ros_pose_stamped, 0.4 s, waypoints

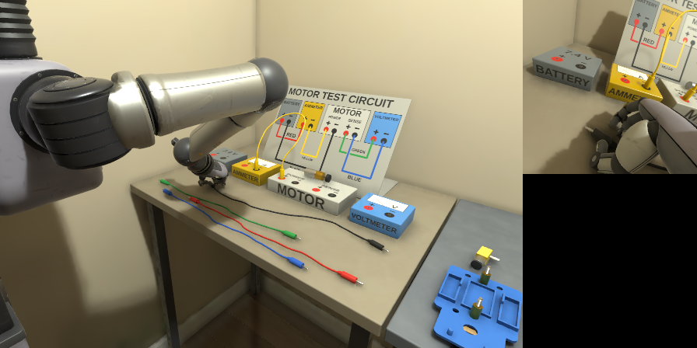R 469 69 11, 16 47 -87, 95 -32 0, 14, tips 14 21 91, 14 58 92, 6 36 62, -8 34 55. Base. Camera -87 -581 404, 71 58 -39, 64 -77 1
pose: {position: {x: 0.4695, y: 0.0690, z: 0.0109}, orientation: {x: -0.783, y: -0.565, z: -0.209, w: 0.151}}
gripper: {position: 0.0136}
thumb: {thumb_x: 0.0144, thumb_y: 0.0210, thumb_z: 0.0908}
index: {index_x: 0.0141, index_y: 0.0582, index_z: 0.0916}
middle: {middle_x: 0.0056, middle_y: 0.0363, middle_z: 0.0621}
ring: {ring_x: -0.0083, ring_y: 0.0342, ring_z: 0.0551}
base: {forward: 0.0000, left: 0.0000, turn_left: 0.000}

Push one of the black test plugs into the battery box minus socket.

pose: {position: {x: 0.4703, y: 0.0690, z: -0.0031}, orientation: {x: -0.786, y: -0.561, z: -0.212, w: 0.150}}
gripper: {position: 0.0144}
thumb: {thumb_x: 0.0152, thumb_y: 0.0208, thumb_z: 0.0901}
index: {index_x: 0.0139, index_y: 0.0582, index_z: 0.0916}
middle: {middle_x: 0.0056, middle_y: 0.0363, middle_z: 0.0622}
ring: {ring_x: -0.0083, ring_y: 0.0342, ring_z: 0.0546}
base: {forward: 0.0000, left: 0.0005, turn_left: 0.000}
